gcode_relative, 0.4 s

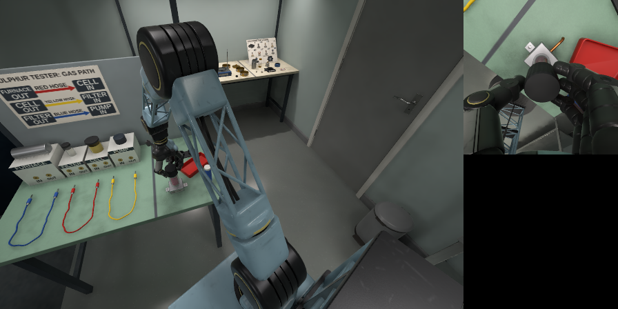R 699 2 958, 0 0 -100, 41 -91 0, 52, tips 0 -36 176, 30 28 176, 0 39 178, -30 27 177. Camera 5 153 1661, 57 -45 -69, -62 -79 0

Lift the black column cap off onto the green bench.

G91 G1 X0.5 Y0.0 Z-0.8 A-0.1 B-0.3 C42.7 S37.7
